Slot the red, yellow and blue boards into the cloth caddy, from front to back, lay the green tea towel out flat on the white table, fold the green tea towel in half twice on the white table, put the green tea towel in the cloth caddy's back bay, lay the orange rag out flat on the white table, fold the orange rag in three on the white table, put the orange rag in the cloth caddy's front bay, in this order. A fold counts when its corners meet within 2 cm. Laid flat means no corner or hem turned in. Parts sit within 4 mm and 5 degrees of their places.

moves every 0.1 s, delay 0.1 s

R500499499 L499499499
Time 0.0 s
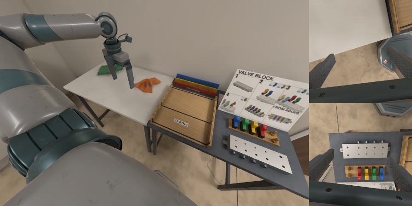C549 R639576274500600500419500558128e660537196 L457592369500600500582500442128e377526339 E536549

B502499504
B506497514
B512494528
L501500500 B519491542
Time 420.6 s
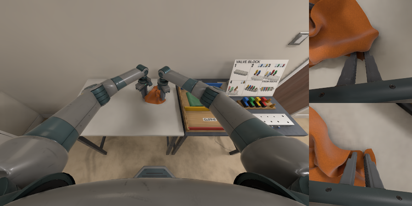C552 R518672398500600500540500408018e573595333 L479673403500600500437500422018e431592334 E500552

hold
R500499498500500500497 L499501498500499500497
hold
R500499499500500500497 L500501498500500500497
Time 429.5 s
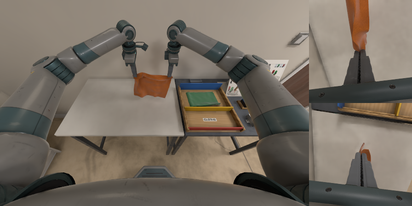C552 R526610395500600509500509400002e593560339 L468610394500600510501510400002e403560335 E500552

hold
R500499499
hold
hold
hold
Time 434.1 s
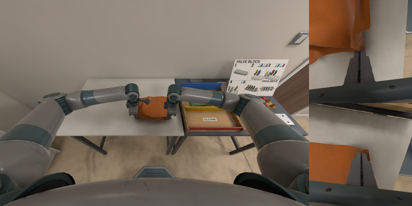C552 R527666347500600502501502400002e609596322 L468665347495600501501501400002e391593320 E500552

R499508500499500500500 L500508500499500496500
hold
hold
L500500499500500499500
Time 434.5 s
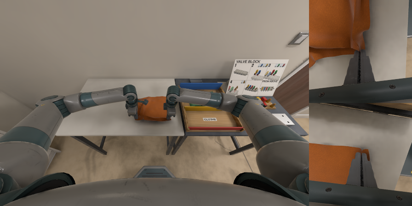C552 R527669347500600501501501400002e608597322 L468668347500600500501500400002e389595317 E500552

hold
hold
hold
hold
R501501499 L500501498
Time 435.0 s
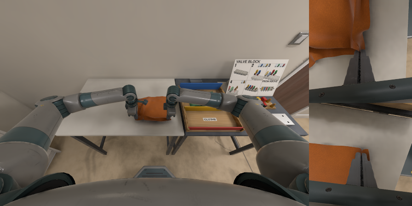C552 R527669347500600501501501400002e608597322 L468668347501600500501500400002e388595317 E500552

R501502499 L499504498
R501505498499500500500 L499508497
R501506498 L499510497
R502507498 L499509497
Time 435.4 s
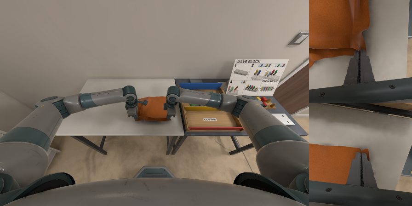C552 R527670347500600500501500400002e608598322 L467670347500600500501500400002e388596317 E500552

R502505498 L499507497
hold
R501501499 L499502498
hold
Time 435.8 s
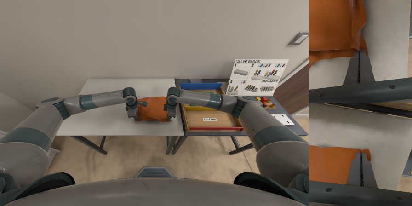C552 R527672347500600500501500400002e608599321 L467672346501600500501500400002e388597316 E500552

hold
R500500499
R500500498500500499540 L499502497500500501540
R501500496500500499540 L498502495500500501540
R501499493500500500540 L496502492500500501540
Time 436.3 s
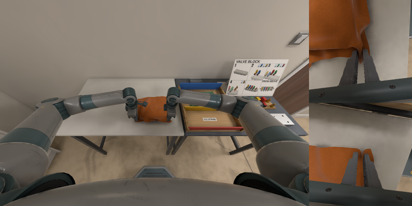C552 R527672347500600500501500400028e608599321 L467672346501600501501501400029e388597316 E500552

R501499489500500500513 L495502488500500500513
R501499485 L493502484
R501499483 L493502482
R501499484 L493502483
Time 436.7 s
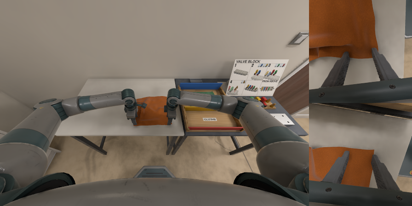C552 R528672344500600500501500400055e609599320 L466672343501600500501500400055e386597314 E500552

R501499488 L494502486
R501499492 L496502490
L497502494
hold
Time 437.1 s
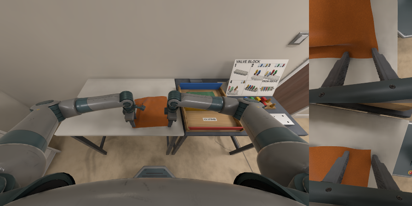C552 R528672340500600500501500400055e610600319 L464672340501600500501500400055e384598313 E500552

R500499498
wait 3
R500496499 L499498498500501501500
R501491500 L499493499
R500482501 L499484501
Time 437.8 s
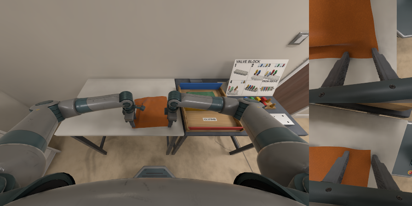C552 R528672340500600500501500400055e610600319 L464672339500600500501500400055e383597312 E500552

R499474504 L499475503e499484507
R499469512501501500500 L497469511
R499469522 L495468520
R499472531 L494470529499500500500
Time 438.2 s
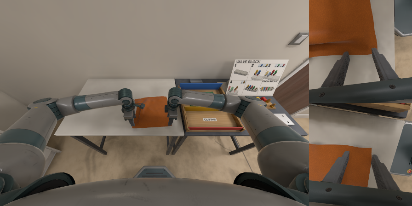C552 R528666341500600500501500400055e610597321 L463666340500600500500500400055e383594314 E500552

R500474538 L494471535
R501474541 L495473539
R503474542 L495473540
R504475543 L494475541
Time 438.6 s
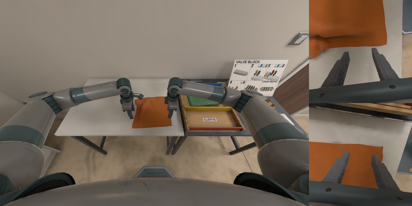C552 R528657352500600500500500400055e608591325 L461658351500600499500499400055e384588317 E500552

R504477543e490479514 L494477540
R503478540 L495479537
R503480535 L496481532
R502483526 L497484524
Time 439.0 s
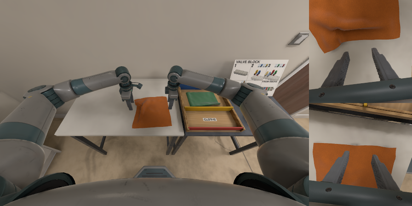C552 R529650366500600500500500400055e605584329 L459650363500600499500499400055e386583321 E500552

R502488517 L498488516
R502493509 L500492509
hold
hold
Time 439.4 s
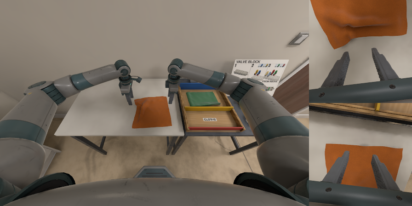C552 R529646373500600500500500400055e603581331 L459646370500600499500499400055e388580323 E500552

hold
hold
R500499499 L501501499
L502504500
L504508501500499500500
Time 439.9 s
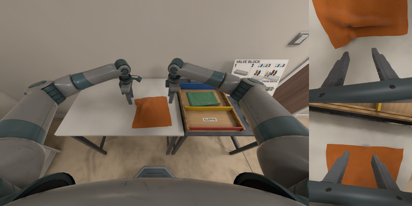C552 R529646374500600500500500400055e603581331 L459646371500600499500499400055e388580324 E500552

L505511502
L506516504501498500500
L507521505501497500500
L509526508501497500500
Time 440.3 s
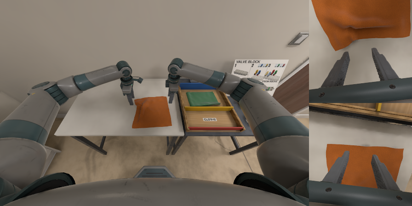C552 R529646374500600500500500400055e603581331 L460649371500600499501499400055e390581324 E500552

L511529509501497500500
L511531511501496500500
L510532511501496500500
L509532509e518514503
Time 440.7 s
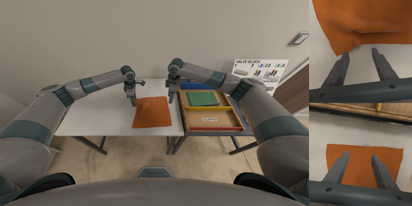C552 R529646374500600500500500400055e603581331 L463658375500600500505500400055e394586325 E500552

L506531506
L505526503
L503522500
L501515498
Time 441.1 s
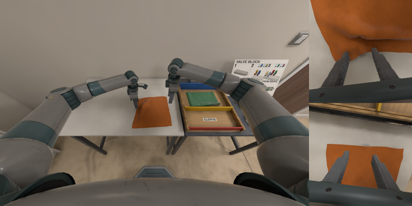C552 R529646374500600500500500400055e603581331 L465668377500600500508500400055e399591325 E500552

L500510498
hold
hold
hold
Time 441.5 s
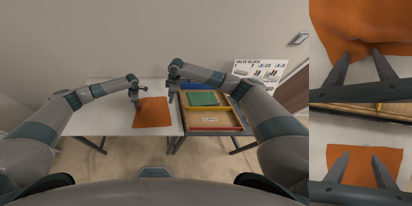C552 R529646374500600500500500400055e603581331 L466672377500600500507500400055e399593325 E500552

L497501499500500500516
L494501500
L491501500
L488501501
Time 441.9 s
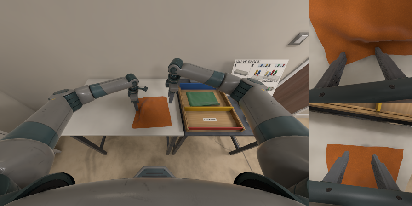C552 R529646374500600500500500400055e603581331 L465672377500600500507500400071e399593324 E500552

L486501501
L485501502
L487501502
L489501502
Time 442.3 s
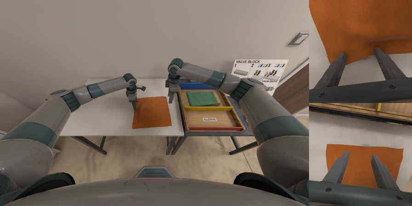C552 R529646374500600500500500400055e603581331 L462672378500600500508500400071e397592324 E500552

L492500501
hold
hold
hold
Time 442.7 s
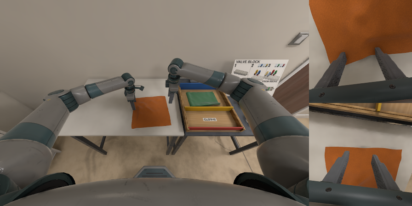C552 R529646374500600500500500400055e603581331 L459672379500600500507500400071e396592323 E500552

hold
L498497498
L498492498
L498483498
L499474498
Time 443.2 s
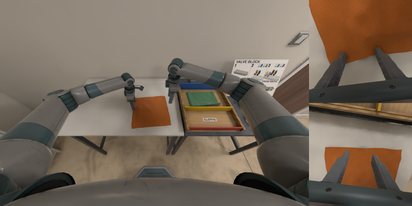C552 R529646374500600500500500400055e603581331 L459672379500600500507500400071e395592323 E500552

L499467497
L500464495500499500500
L500465492
L501467490e495484503
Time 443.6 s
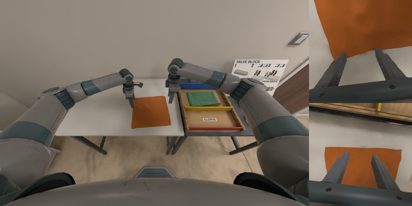C552 R529646374500600500500500400055e603581331 L458663378500600501508501400071e393588323 E500552

L500474491
L500481493
L501489495
hold
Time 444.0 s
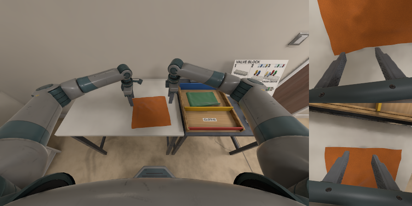C552 R529646374500600500500500400055e603581331 L458655376500600501508501400071e391584324 E500552

L501497499
hold
hold
hold
hold
